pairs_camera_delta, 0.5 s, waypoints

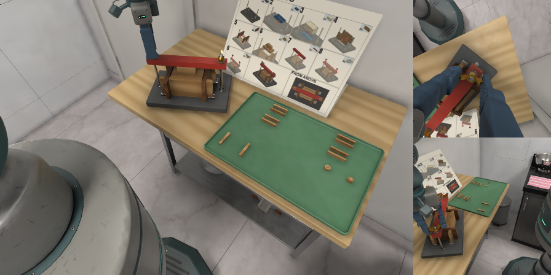R -174 -282 781, 4 61 79, -22 -77 60, 42. Camera 1412, -5 -60 -80

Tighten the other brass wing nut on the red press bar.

position x=+9 y=-2 z=+0 rotation rx=+1.4 ry=+13.2 rz=+17.0 grip=-6
